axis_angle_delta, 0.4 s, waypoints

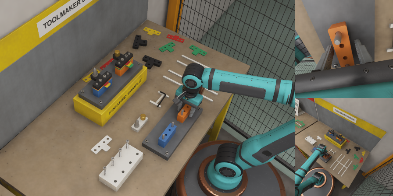R 328 23 53, 0 0 -100, 99 -15 0, 50. Camera 147 1043 1292, 22 -62 -76, -91 -41 7

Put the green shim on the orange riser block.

position: -0.1 -0.1 1.3; rotation: -0.62 0.78 -0.09 0.1; gripper: 8.0
